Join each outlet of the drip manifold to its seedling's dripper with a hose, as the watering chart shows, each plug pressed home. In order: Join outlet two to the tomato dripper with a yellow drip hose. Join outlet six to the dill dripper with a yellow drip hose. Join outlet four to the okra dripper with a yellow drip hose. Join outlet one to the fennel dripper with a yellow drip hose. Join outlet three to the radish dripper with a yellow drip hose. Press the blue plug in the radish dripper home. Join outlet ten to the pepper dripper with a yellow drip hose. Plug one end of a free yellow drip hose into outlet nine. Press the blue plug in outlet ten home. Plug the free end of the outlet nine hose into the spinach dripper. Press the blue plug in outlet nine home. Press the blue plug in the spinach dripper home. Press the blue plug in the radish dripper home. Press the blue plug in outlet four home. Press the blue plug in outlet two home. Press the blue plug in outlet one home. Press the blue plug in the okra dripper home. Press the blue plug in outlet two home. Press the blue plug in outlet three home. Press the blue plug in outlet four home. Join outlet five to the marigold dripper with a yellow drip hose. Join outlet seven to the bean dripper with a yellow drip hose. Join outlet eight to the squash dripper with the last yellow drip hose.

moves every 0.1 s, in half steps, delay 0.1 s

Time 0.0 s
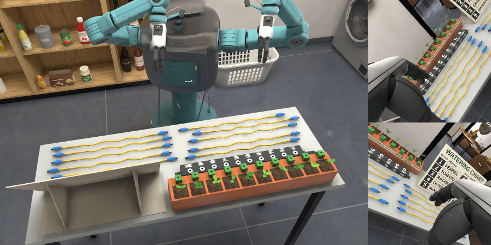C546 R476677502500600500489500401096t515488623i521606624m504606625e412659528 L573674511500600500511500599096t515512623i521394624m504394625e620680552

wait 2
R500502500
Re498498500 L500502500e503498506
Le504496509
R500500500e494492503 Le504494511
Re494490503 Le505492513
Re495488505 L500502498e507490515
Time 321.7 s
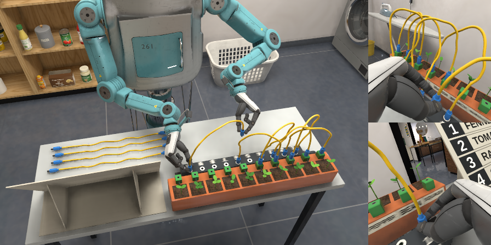C546 R500733414563556447438495421001t517535624i516557626m507546563e422707495 L551711440470561426408501539003t515466624i516442626m507455562e586684543

R500514500
R500514502t502537481
R500514502 Lt502482493i503519492
R500516500
hold
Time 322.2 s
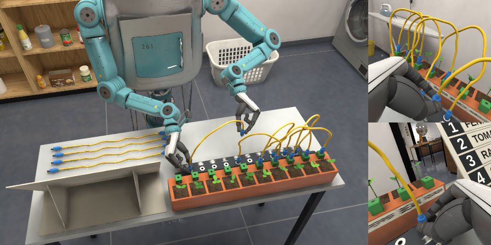C546 R500733415564556447438495421001t517535624i516557626m507546563e422707495 L551711440470561426408501539003t514466624i516443626m507455562e586684543

R500516500
hold
hold
hold
hold
R498514500
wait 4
R498510500t501537481i508463477
R498508500
R500506500
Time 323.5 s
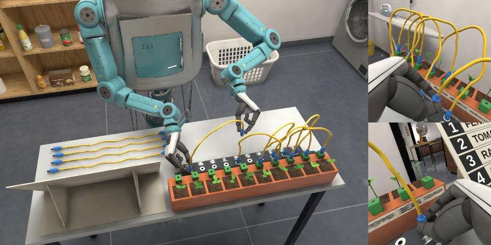C546 R500733415564556447438495421001t516535624i516557626m507546563e422707496 L551711440470561426408501539003t514467624i516443625m507455562e586684543

R500504500
hold
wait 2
R498504500
R498500500
R498498500
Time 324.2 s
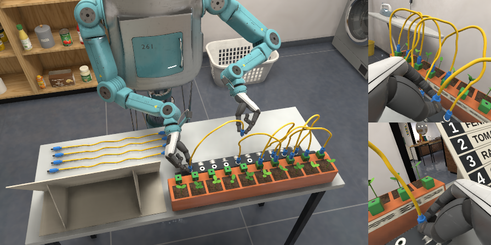C546 R500733415563556447438495421001t515535624i516557626m507546563e422707496 L551711440470561426408501539003t514467624i516443625m507455562e586684542

R498496500
R498494500
hold
hold
R498496500
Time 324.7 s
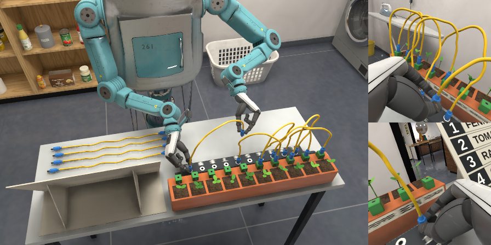C546 R500733415563557447438496421001t514535624i516557626m507546563e422707496 L551711440470561426408501539003t514467624i516443625m507455562e586684542

hold
hold
R500500500500500500500
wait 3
Rt502523491i505476489
Rt500504499i501496499
Rt500499500i500501500
Rt500499500i500501500
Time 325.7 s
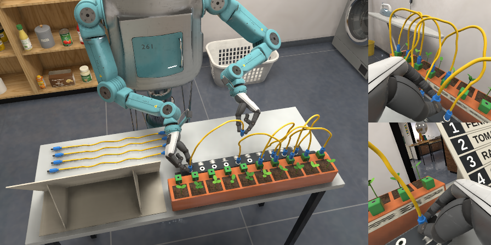C546 R500733415563557447438496421004t514533624i516559626m507546563e422707496 L551711440470561426408501539003t514467624i516443625m507455562e586684542

Rt500499499i500501499
Rt500499499i500502499
Rt500494499i499507499m500499503
Rt501494500
Rt501497501i499504501m499498507
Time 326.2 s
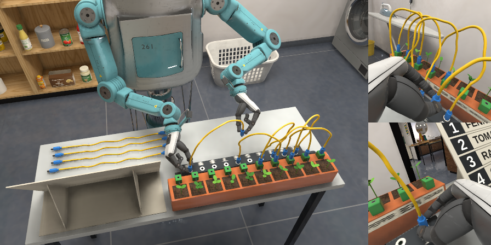C546 R500733415563557447438496421012t514528624i515565625m507545565e422707496 L551711440470561426408501539003t514467624i516443625m507455562e586684542

Rm499499503
Ri500499500m500498505
Rm500499504
R496498503
R487492508m500500502
R479486516m500501502
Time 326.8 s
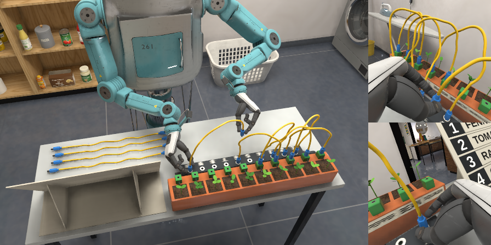C546 R500732415563557447438496421011t515527625i515566625m506542572e421708496 L551711440470561426408501539003t514467624i516443625m507455562e586684542

R470482522
R464476527
R455472531m500501501
R447472530e444508519
R431484525499498504500e430504515
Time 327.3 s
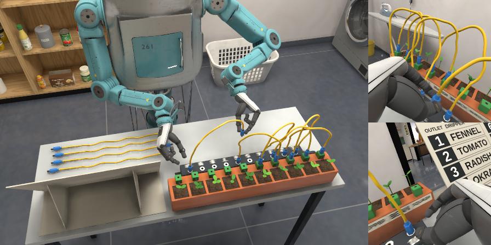C546 R490726422563557447438496421012t515527625i515566625m507543574e410710502 L551711440470561426408501539003t514467624i516443625m507455562e586684543

R418494519502496512500e419498511
R409496515504492522500e413490504
R409494513505488528500e414482496
R414494508508488531500e419476489
R421494505508488533500e427472481 L498500498
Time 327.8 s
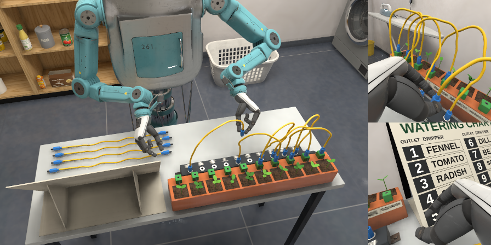C546 R467724428556569454445489417012t515528625i515566625m507544574e387707502 L551711440470561426408501539003t514467624i516443625m507455562e586684543

R427496503506486533500 L491500498500498502500
R431498501506486533500 L483500495498496502500
R433498500509486535500 L477498494498496500500
R435498500509486535500 L472498491496494499500
R436498498508488533500 L465498486496494501500
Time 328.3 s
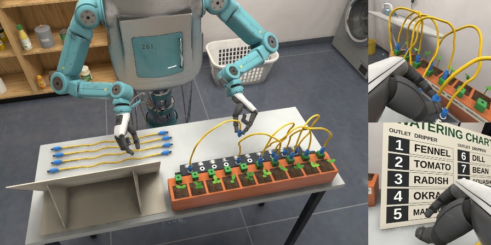C546 R447724429536586466462480410012t515528625i515566625m507544574e371698498 L547710439471560425407501536003t514467624i516443625m507455562e582689540

R438498495508488533500e455460476 L460500483496492501500
R440498495508486533500 L459500479494492501500
R440500495508486533500 L459502475494492501500e455530464
R440498495506486533500 L458500471496492501500
R440498493507486535500 L457500467496494501500
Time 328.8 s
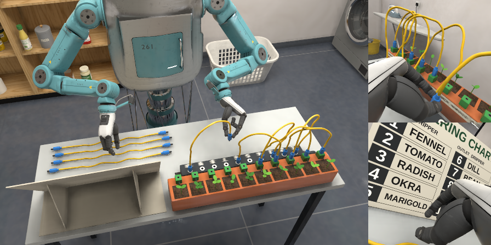C546 R427724429509597476482478404012t515528625i515566625m507544574e360687493 L536710432477556420404501529003t514467624i516443625m507455562e569698531

R437498491509488535500 L461500465496494501500
R433500490508488533500 L465500464
R430500487508486533500 L468502459498498500500t501482494
R428502485508486533500 L471502455e468502457
R421504482506488533500 L479504453e474496458
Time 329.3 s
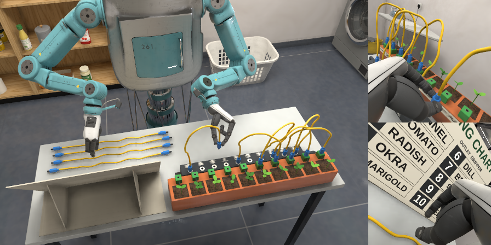C546 R410724426483597482499482402012t515528625i515566625m507544574e351676492 L527711423479554418403502526003t514467624i516443625m507455562e558702521

R417508479506488533500 L485504452e477494462
R417516479508486533500 L487502454e477494464
R421522482508488529500 L488502457t504478492i504522490e480494467
R428526487505490526500 L491502463t504481494i503518493
R437526489504490522500 L492502467
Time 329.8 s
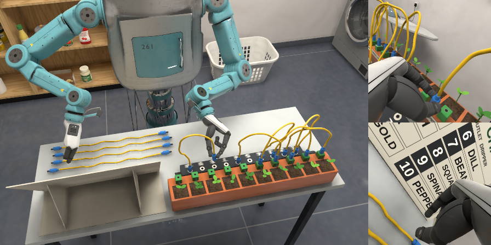C546 R385728421456588485516491402012t515528625i515566625m507544574e345667494 L522711410479554418403502526002t513467624i516443625m507455562e552700511

R449524489504492520500 L493504473
R457520490503494516500 L494504477
R468514492502496512500 L494504481
R477508496501498508500 L497502486
R489504498501498504500
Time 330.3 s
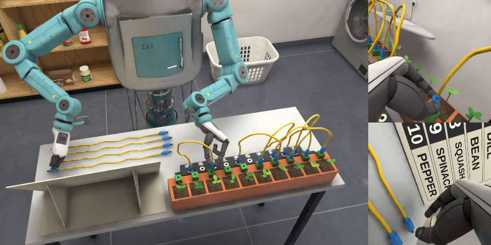C546 R375732419445582485521497402012t515528625i515566625m507544574e344665494 L521712404479554418403502526002t513466624i516442626m507455562e548699507

hold
R500500500
hold
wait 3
L500500500502500502500
L500500498505500505500
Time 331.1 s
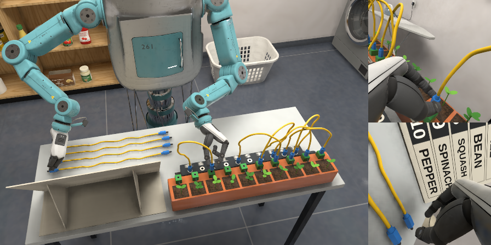C546 R374733419445582485522497403012t515528625i515566625m507544574e344665495 L521713404479554419403501526002t513466624i516442626m507455562e548699507

L500500498506500509500
L502504498
L502506500
L500508502
L500508502
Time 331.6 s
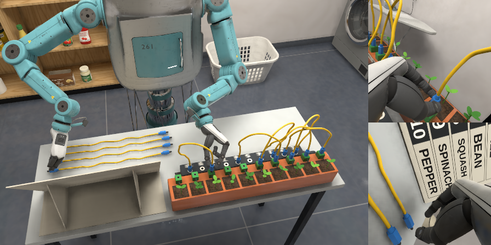C546 R374733419445582485522497403012t515528625i515566625m507544574e344665495 L521713403477555420403496526002t513466624i516442626m507455562e548699507

L500510500
L500510500
Lt504480493i504520492
Lt504476491i504524489
Lt504472488i504528486
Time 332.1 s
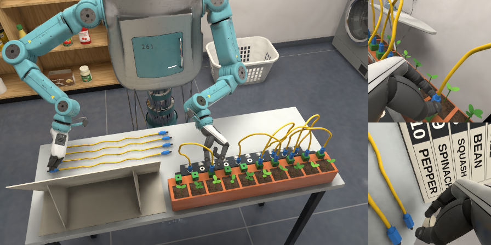C546 R374733419445582485522497403012t515528625i515566625m507544574e344665495 L521715404476555420404496526002t515466624i521443626m507455562e548700508

Lt504469486i501531483
Lt506464482i504535479
L500508500t507462481i507536478
L500512500
L498514500t507463481
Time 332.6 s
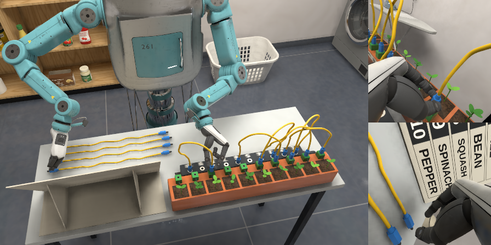C546 R374733419445582485522497403012t515528625i515566625m507544574e344665495 L521715403477555420403497526001t514466624i516443625m507455562e548700508

L498514500
L498514500
L498516500
L498516500
L498516500
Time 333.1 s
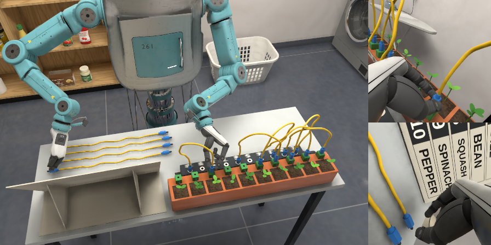C546 R374733419445582485522497403012t515528625i515566625m507544574e344665495 L521716403477555419403497526001t515466624i516443625m507455562e547700508

L498514500
L498514500
L498516500
hold
L498516500
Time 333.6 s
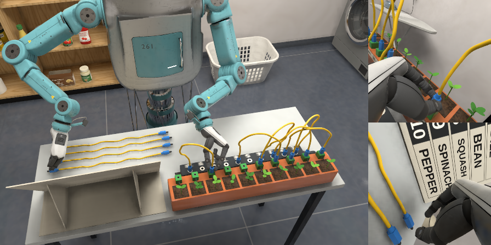C546 R374733419445582485522497403012t515528625i515566625m507544574e344665495 L521717403477554419403497526001t515466624i516443625m507455562e547700508

hold
hold
L498514500
L498510500
L498506500
L498504498
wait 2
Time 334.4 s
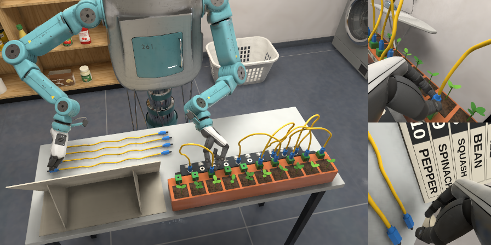C546 R374733419445582485522497403012t515528625i515566625m507544574e344665495 L521717403477555420403497526001t515466624i516443625m507455562e547700508

L498504500
L498500500
L498498500
L498494500
L498494500t505465483i507534480
L498492500t506465482
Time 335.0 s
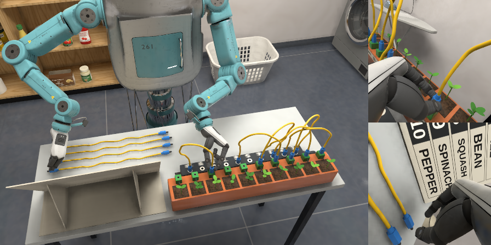C546 R374733419445582485522497403012t515528625i515566625m507544574e344665495 L521716403477556420403497526001t514466624i516443625m507455562e547700508

Lt507463481i508536478
L498496500
hold
hold
hold
L500500500
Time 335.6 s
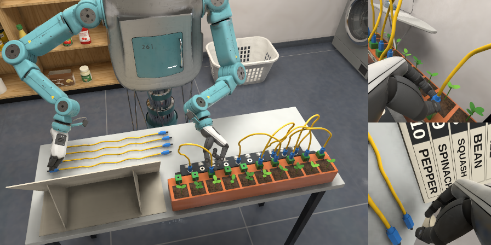C546 R374733419445582485522497403012t515528625i515566625m507544574e344665495 L521716403477555420403497526001t513465624i516443625m507455562e547700508

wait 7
Lt506473489i505527487
Lt502492498i502508497
Lt500501500i500499500
Lt500501500i499499500
Lt500502500i499499500
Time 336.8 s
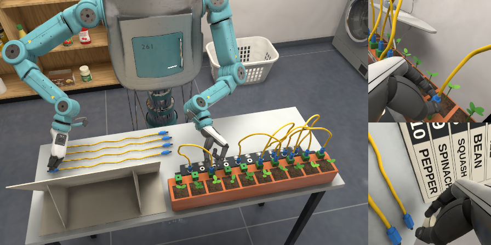C546 R374733419445582485522497403012t515528625i515566625m507544574e344665495 L521716403477555420403497526004t513467624i516441626m507455562e547700508

Lt500502499i499499499
Lt501505499i500494499m500500502
Lt502505500i500493499m500501505
Lt502503501m500503506
Li500498501m499501507
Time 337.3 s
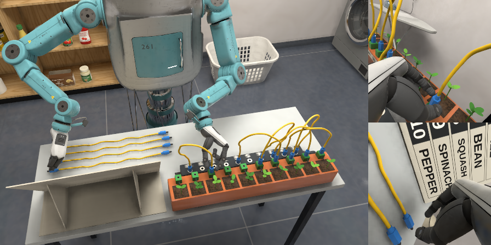C546 R374733419445582485522497403012t515528625i515566625m507544574e344665495 L521716403477555420403497526012t514472624i516435625m507456566e547700508

hold
Lm500499504
L500500502
L503496514m500500502
L507494525m500500502
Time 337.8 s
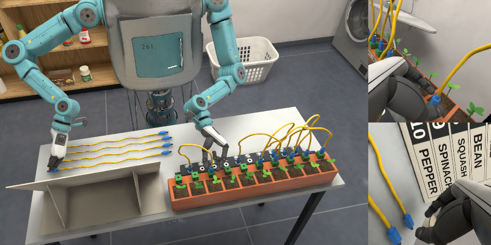C546 R374733419445582485522497403012t515528625i515566625m507544574e344665495 L521716404477555420403497526013t514473625i516434626m507457573e547700509

L511492537
L514492544
L518490554
L519488559e534504542
L512488565504502497500e534502542
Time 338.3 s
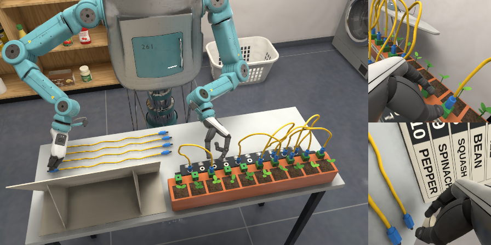C546 R374733419445582485522497403012t515528625i515566625m507544574e344665495 L525713417477555420403497526012t514473625i516434626m507457574e554703518

L502490565507506493500e527500536
L490494545514510485500e517498513
L482498522518514478500e508492488
L477498508522518476500
L479498506522518476500
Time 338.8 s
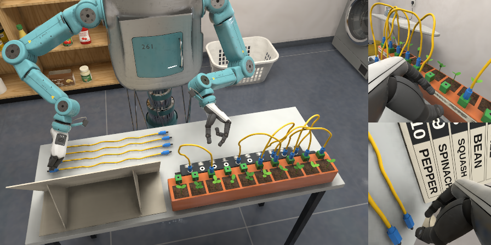C546 R374733419445582485522497403012t515528625i515566625m507544574e344665495 L523712428478566429406506534012t514473625i516434626m507457574e559701520

L477498508522516476500
L477496506522516476500
L473498507522518476500
L471504509522518476500
L470506512522516478500
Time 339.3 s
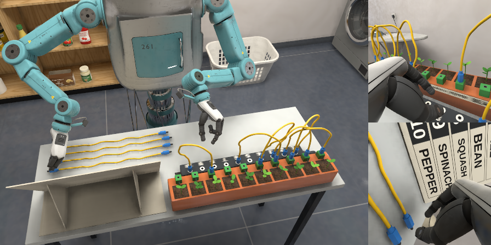C546 R374733419445582485522497403012t515528625i515566625m507544574e344665495 L516713431487585449417519553012t514473625i516434626m507457574e556699513

L466508513522516478500e484490466
L464510513522518476500
L464512513522518476500
L462516515522516476500
L460518516522516476500
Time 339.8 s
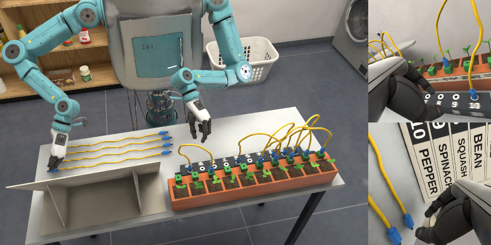C546 R374733419445582485522497403012t515528625i515566625m507544574e344665495 L508715435499594466430524568012t514473625i516434626m507457574e550697505

L457520512522518478500
L455522510522518478500
L455524510522516476500
L457524508522516476500e458488471
L456522506522518478500e458486471
